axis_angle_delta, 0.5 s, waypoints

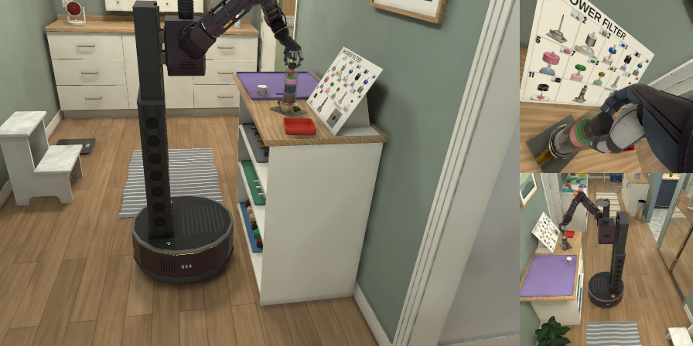R 486 -100 1072, 0 1 -100, 76 -65 -1, 40, tips 12 13 105, 20 66 105, 5 66 106, -8 34 55, -18 33 50. Base. Camera -31 -1793 1463, 20 86 -46, 98 -21 5

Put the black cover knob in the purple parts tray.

position: 0.1 -0.1 0.1; rotation: -0.01 -0.01 -1.00 26.4; gripper: 1.0; thumb: 0.6 4.9 -2.3; index: -0.3 -2.7 -0.8; middle: -0.1 -2.7 -1.1; ring: 0.0 0.0 -0.3; little: 0.1 0.0 -0.2
base: 0.0 0.0 0.0
